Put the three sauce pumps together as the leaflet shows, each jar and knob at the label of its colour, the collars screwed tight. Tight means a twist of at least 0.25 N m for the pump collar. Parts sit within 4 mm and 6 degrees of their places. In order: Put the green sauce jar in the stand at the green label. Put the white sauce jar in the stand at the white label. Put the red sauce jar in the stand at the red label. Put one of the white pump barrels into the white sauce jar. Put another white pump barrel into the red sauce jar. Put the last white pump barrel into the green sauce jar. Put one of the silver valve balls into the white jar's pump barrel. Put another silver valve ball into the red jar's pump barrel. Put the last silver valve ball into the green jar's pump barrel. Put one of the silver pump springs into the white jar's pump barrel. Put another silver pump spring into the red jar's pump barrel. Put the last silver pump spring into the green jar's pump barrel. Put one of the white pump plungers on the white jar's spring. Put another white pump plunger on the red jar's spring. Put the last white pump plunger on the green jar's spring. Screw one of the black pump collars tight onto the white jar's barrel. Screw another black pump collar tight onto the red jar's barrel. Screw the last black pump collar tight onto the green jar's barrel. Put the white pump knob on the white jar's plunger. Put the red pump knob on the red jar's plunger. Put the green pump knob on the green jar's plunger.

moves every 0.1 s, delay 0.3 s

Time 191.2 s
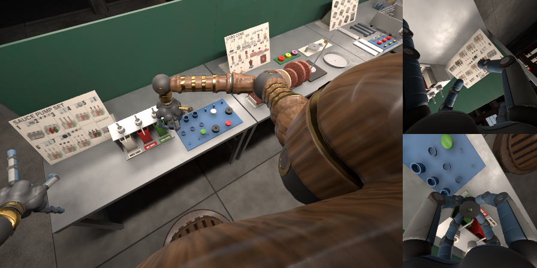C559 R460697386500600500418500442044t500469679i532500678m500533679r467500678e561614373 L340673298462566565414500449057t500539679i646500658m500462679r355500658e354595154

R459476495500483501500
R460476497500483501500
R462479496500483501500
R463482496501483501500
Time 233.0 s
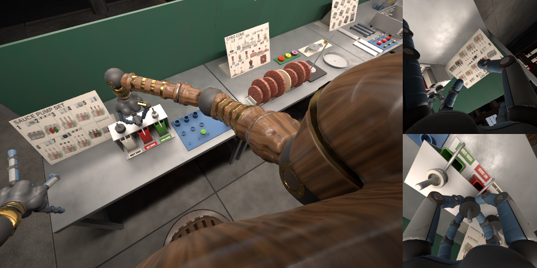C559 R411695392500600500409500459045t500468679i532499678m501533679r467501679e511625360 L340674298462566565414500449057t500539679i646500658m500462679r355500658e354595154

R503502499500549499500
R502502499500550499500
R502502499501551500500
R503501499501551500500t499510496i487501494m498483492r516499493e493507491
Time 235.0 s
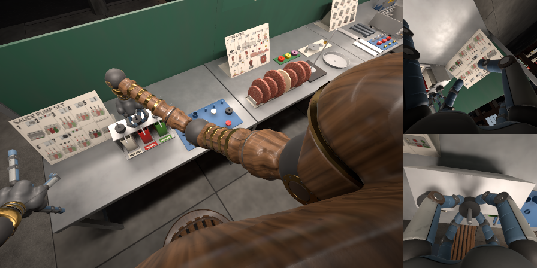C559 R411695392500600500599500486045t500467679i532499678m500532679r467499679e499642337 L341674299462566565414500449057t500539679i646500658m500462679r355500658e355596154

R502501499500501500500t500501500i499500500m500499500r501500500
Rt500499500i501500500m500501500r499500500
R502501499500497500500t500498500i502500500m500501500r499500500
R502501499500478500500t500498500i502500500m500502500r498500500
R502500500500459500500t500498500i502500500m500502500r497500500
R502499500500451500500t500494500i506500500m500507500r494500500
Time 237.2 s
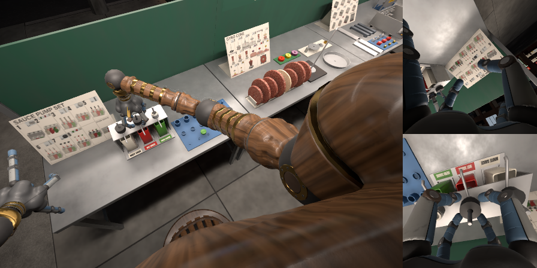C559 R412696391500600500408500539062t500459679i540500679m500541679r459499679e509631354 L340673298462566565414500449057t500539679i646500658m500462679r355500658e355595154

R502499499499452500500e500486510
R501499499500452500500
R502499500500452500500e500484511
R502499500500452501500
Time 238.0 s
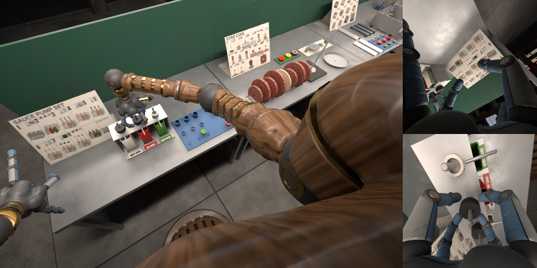C559 R412696392500600500456501410062t500459679i540500679m500541679r459499679e513621363 L340673298462566565414500449057t500539679i646500658m500462679r355500658e355595154

R501499500500452501500t500504499i497500500m500497500r503501500e498484508
R501499500500451501500t500506499i496500500m500496500r505501500e497468515
R502498500500454500500t500506500m500496500e494459517
R503498501500472500500t500504500i496500500m500496500r505500500e494471511
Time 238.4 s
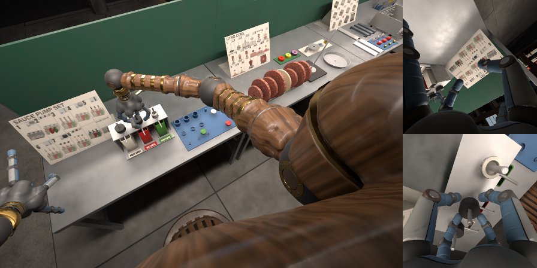C559 R412696391501600500520500402062t500459679i540500679m500541679r459499679e513616366 L340673298462566565414500449057t500539679i646500658m500462679r355500658e355595154

R502498500499491501500t500504500i496500500m500496500r505500500
Rt500505500i496500500m500496500r502500500
Rt500499500i496500500m500496500r500500499
R502499499500504500500t500499499i496500500m500500501
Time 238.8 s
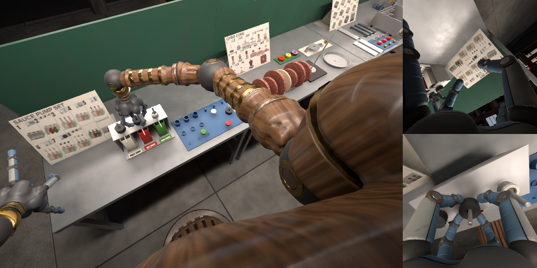C559 R412696392501600501580500440051t500465679i536500679m500537679r464500679e512602372 L340673298462566565414500449057t500539679i646500658m500462679r355500658e355595154

R501499499500522500500t500502499i500501500m500499500r502500499e497521490
R501499499500541500500t500507498i496501498m500495498r508500498e498544479
R502500499500549500500t500510497i489501495m499488495r514499496e497542478
R503501499500550500500t500512495i484501492m499483492r516499493
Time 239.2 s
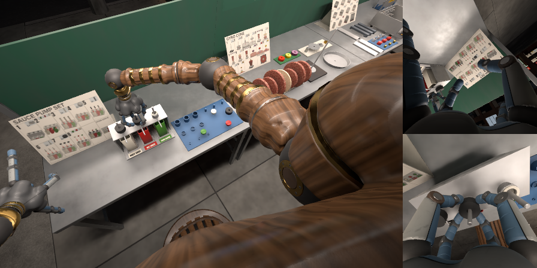C559 R412695392500600500579500439049t500465679i533499679m500534679r464500679e512602372 L340673298462566565414500449057t500539679i646500658m500462679r355500658e355595154

R502500499501549499500i485501493
R502500499501549499500r515500493
R501500499500548500500m500485493
R501500499500548500500i487500494
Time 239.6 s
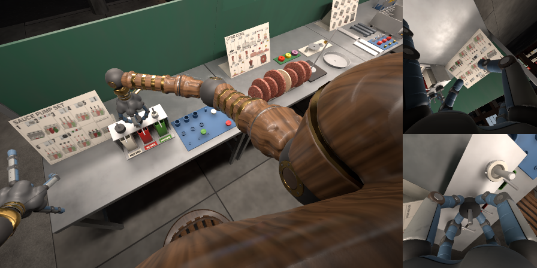C559 R412695392499600499522499402046t500468679i532499678m501534679r466500679e513618365 L340673298462566565414500449057t500539679i646500658m500462679r355500658e355595154

R501499499500548500500e493506493
R501499500500548500500
R501499500500548500500
R501499500500548500500
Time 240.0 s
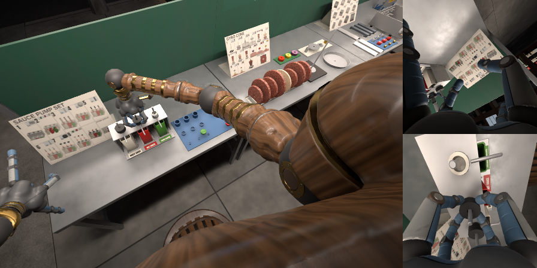C559 R412696392500600500449500414045t500468678i532500678m501533679r467501678e512623361 L340673298462566565414500449057t500539679i646500658m500462679r355500658e354595154

R501499500500548500500
R501499500500548500500e493506492
R502499500500548500500
R502499500501549500500
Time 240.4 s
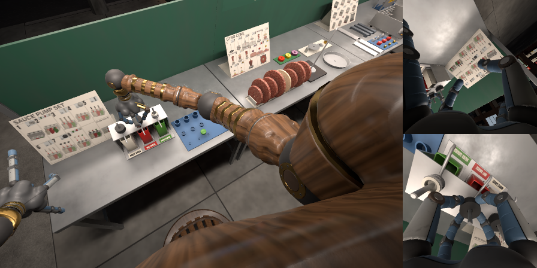C559 R412696392500600500404500472045t500468678i532499678m502533679r467501678e511628357 L340674298462566565414500449057t500539679i646500658m500462679r355500658e355595154

R501499500501550500500i486501494m497485494
R501499501500549500500
R502499501500547500500
R502499501501547500500
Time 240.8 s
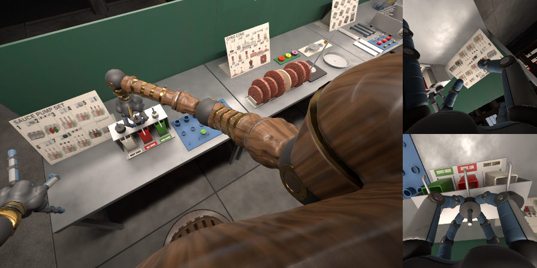C559 R412696391500600500411500546045t500468678i532499678m502533679r467501678e509632353 L340674298462566565414500449057t500539679i646500658m500462679r355500658e355595154

R502499500501549500500
R502499500501550500500
R502499500501550500500
R503499500500551500500
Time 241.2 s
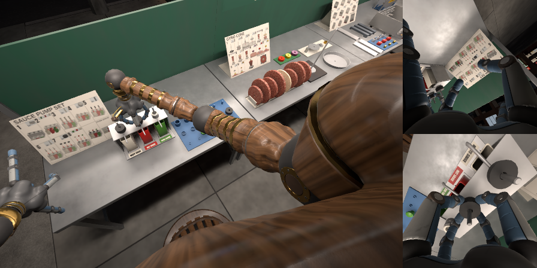C559 R412696392500600500467501594045t500468679i532499678m501533679r467501678e506636348 L341674298462566565414500449057t500539679i646500658m500462679r355500658e355595154

R503499500500551500500e492503492
R503499500501550499500
R503499500501550499500
R503499500501550500500
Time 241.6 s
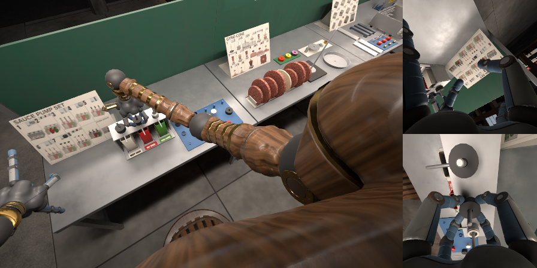C559 R412696392500600499544501590045t500468679i532499678m501533679r467501678e503640342 L341674298462566565414500449057t500539679i646500658m500462679r355500658e355595154

R503500499501550500500e492502492
R503500499500549500500t500510495i489502495m499489495r512501495
R503500499500533500500t500504498i495501498m500495498r505500498
R503500499500512499500t500499500i501500500m500501500r500501500
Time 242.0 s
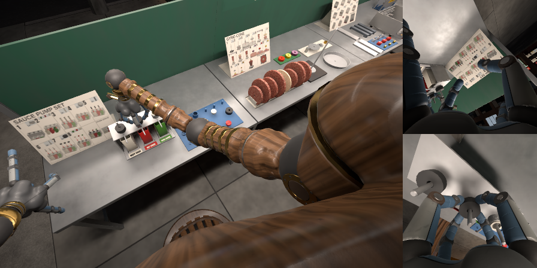C559 R412696392500600500595500532045t500468679i532499678m501533679r467500678e500642337 L341673298462566565414500449057t500539679i646500658m500462679r355500658e355595154

Ri501500500r499500500
R502500499500498500500t500499500i502501500m500502500r499500500
R502500499500482500500t500499500i502501500m500503500r498500500
R501499499500461500500t500496500i505501500m500505500r496500500
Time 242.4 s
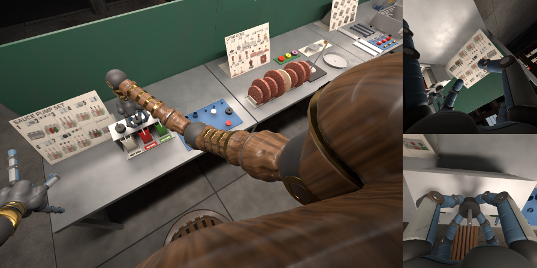C559 R412696392500600500599500483047t500466679i533498678m501533679r466500678e498643335 L341673298462566565414500449057t500539679i646500658m500462679r355500658e355595154

R501499500500451500500t500494499i506501500m499506500r495500500
R501499500500449500500e506492514
R501499500500449500500t500498500
R502498499500449501500
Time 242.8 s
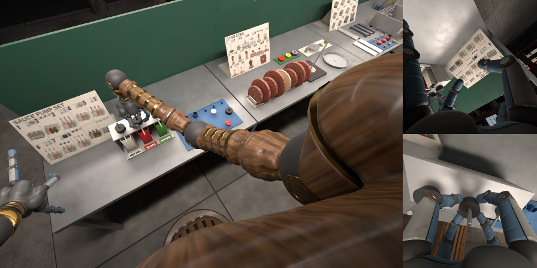C559 R412696392500600500599500513053t500463679i535499678m501536679r463500679e499642336 L341673298462566565414500449057t500539679i646500658m500462679r355500658e355595154

R502498499499450501500
R502499499499450500500e504490513
R501499500500450500500
R502499500500450500500
